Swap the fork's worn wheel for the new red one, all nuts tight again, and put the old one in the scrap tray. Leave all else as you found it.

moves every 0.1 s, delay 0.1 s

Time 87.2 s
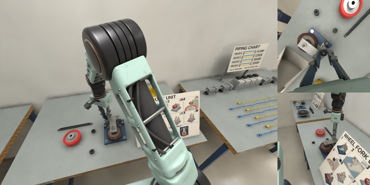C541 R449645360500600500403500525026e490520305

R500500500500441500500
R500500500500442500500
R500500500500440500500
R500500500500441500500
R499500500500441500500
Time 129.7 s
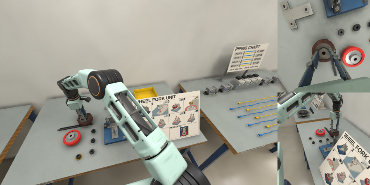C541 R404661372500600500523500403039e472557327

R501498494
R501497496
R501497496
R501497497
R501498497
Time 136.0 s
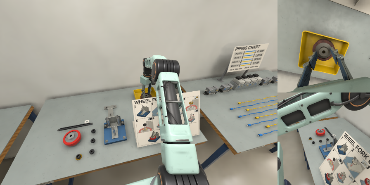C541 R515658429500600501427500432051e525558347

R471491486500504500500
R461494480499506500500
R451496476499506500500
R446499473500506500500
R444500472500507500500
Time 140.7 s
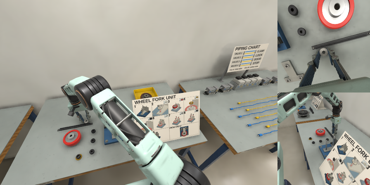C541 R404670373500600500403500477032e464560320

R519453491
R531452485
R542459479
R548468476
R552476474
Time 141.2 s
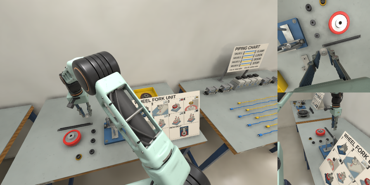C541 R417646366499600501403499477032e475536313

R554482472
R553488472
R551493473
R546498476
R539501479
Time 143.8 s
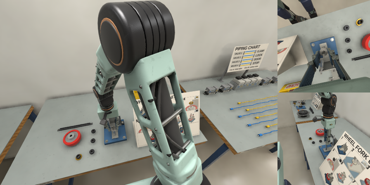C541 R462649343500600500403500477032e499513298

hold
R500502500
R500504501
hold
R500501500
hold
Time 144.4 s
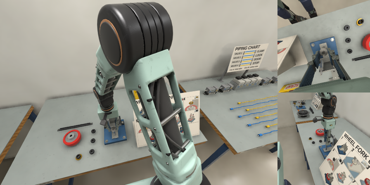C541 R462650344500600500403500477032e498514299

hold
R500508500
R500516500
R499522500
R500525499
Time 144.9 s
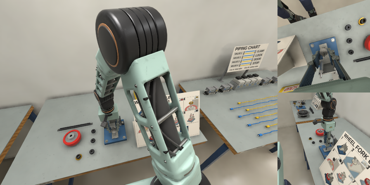C541 R462654344500600500403500477032e497515301

R500525500
R500522500
R500515500
R500509499500500500516
R500504499
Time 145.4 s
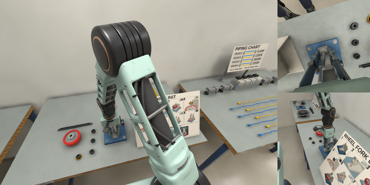C541 R462666343500600500403500477032e491521307

hold
R500500500
hold
hold
R500491500
R500481501
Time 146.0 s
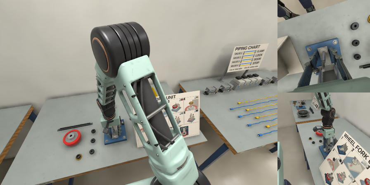C541 R461666343500600500403500477048e491522308

R500473500
R500468500
R500466500
R500465500500500500507
R500467499
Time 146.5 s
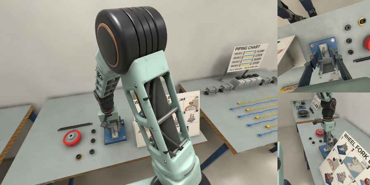C541 R461652343500600500403500477048e497514299

R499470500
R491478500
R481485500
R466493498
R454499496
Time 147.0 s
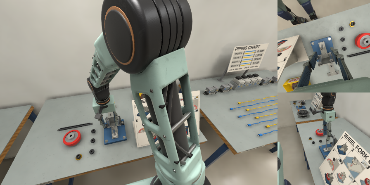C541 R457637343500600500403500477055e501510293

R445505496
R441509497
R439513496
R440516496
R442519496
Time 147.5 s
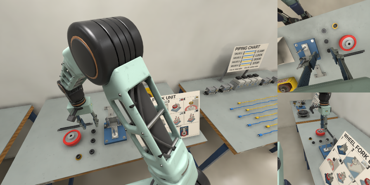C541 R428640341501600500403501477055e485520298

R447522496
R454524497
R463523498
R473521499
R481519499
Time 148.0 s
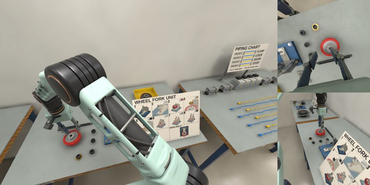C541 R401652339501600500403501477055e466537302

R488515499
R493509500
R496505501
hold
R500501500
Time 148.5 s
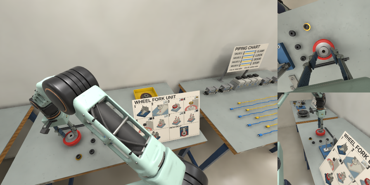C541 R394659339500600500403500477055e461544303

hold
hold
hold
R501501500
R501504500
R501507500
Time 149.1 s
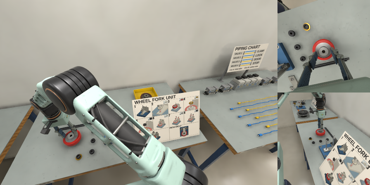C541 R395660339500600500403500477055e461544303

R500509501
R500508501
R500506500
hold
R500501500
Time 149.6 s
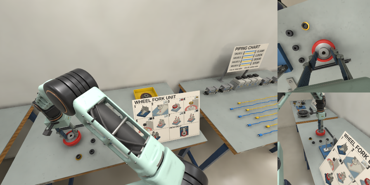C541 R395663339500600500403500477055e460546304

R500500500500500500473
hold
R500500500
hold
hold
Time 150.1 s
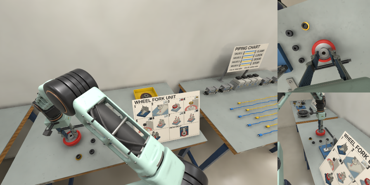C541 R395663339500600500403500477039e460546304

hold
hold
hold
R500491500
R502481500
R509467500
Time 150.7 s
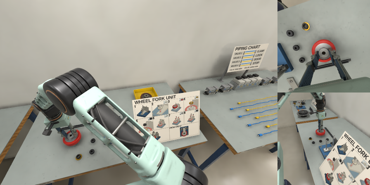C541 R395661339500600500403500477039e460545303

R518459501
R531456502
R542459502
R551462503
R555467503
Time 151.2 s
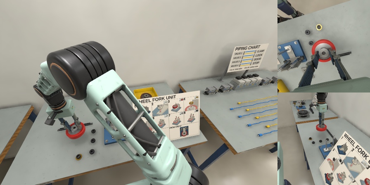C541 R410640340499600500403499477039e473528300

R558472503
R559476504
R559481504
R558486504
R552491504
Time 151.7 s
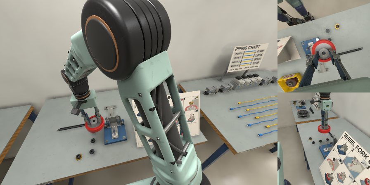C541 R442627342499600500403499477039e496512292

R544496504
R534504503
R523510502
R512511501
R504508500
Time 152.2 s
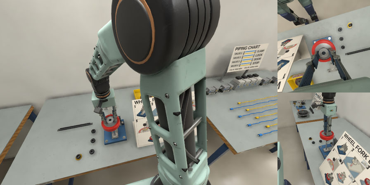C541 R461629343500600500403500477039e507507288

R501505500
R500503500
hold
hold
hold
R500504500
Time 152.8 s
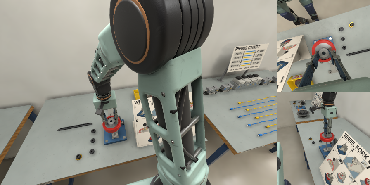C541 R462631343500600500403500477039e506508289

R500509501
R500511501
R500511500
R500512499
R500512499
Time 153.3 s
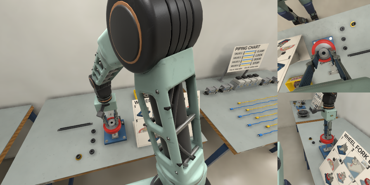C541 R462636343500600500403500477039e504509291

R500513500
R500516500
R500520500
R500523500
R500524500
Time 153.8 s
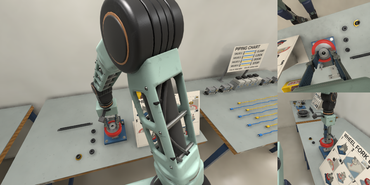C541 R461645343500600500403500477039e500512296

R500522500
R500516500
R500510499500500501516
R500504499
hold
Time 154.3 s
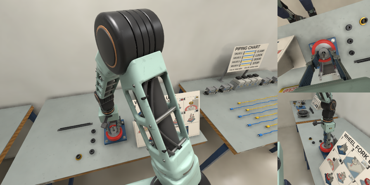C541 R461656343500600500403500477041e496516302

R500500500
hold
hold
R500491500
R500480500
R500471500
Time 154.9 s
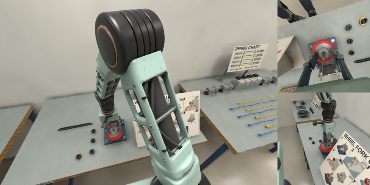C541 R462654343500600500403499477055e496516301

R500467500500500500493
R498470499
R494475496
R482483488
R470490481
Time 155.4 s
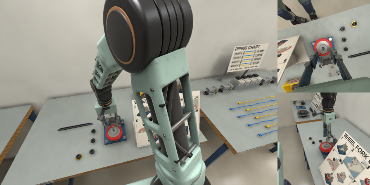C541 R460639343499600500403499477048e503510293

R458499474
R451507469
R449516467
R449523466
R453530470
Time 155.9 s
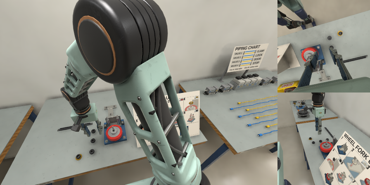C541 R438640328500600500403500477048e493513290

R458535474
R466538479
R474537484
R482532489
R489527493
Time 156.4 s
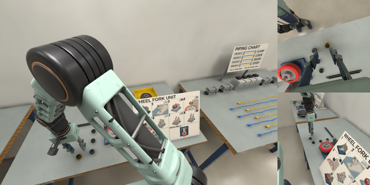C541 R416660314500600500403500477048e470527292

R494519497
R496512498
R499506499
R500503500
R500501501
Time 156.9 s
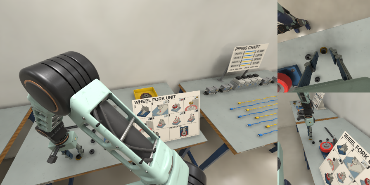C541 R413668312500600500403500477048e467531292

hold
hold
hold
R500502501
R500505501
R500509501
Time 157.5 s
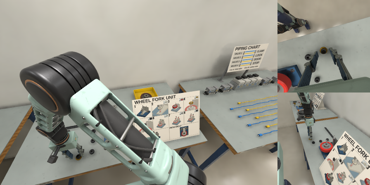C541 R413668313499600500403499477048e466531293

R500512500
R500511500
R500507500
R501504500
hold
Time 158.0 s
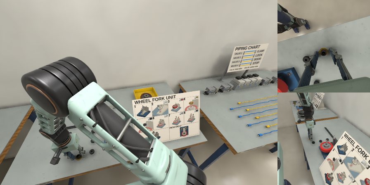C541 R413673313499600500403499477048e464534294

R501502500500500499474
hold
R500502500500500500500
hold
hold
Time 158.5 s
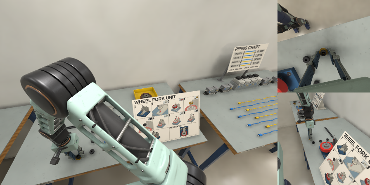C541 R413673313500600500403500477034e464534294

hold
hold
hold
R500493500
R501483500
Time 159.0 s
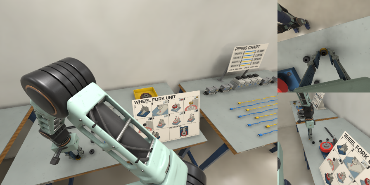C541 R413673313500600500403500477033e464534294

R504471502
R509462506
R518456512
R528456517
R536460523
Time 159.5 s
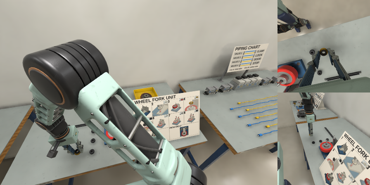C541 R418657316499600500403499477033e474524291

R541465527
R544473528
R545479529
R545485528
R544489528
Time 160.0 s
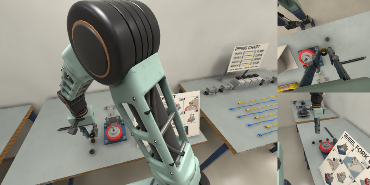C541 R440639330499600500403499477033e494512290

R538495525
R531500520
R525505515
R518508511
R509509506
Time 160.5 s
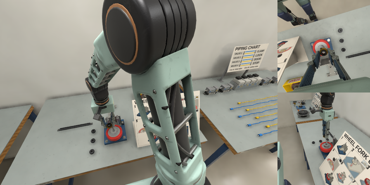C541 R459637342500600500403499477033e503510292

R502509502
R500506500
hold
R500500499
hold
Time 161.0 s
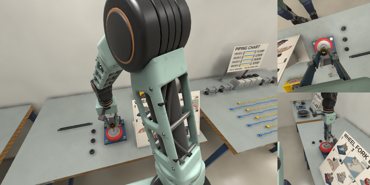C541 R462641344500600500403500477033e502511294

hold
hold
R500505501
R499510501
R499512501
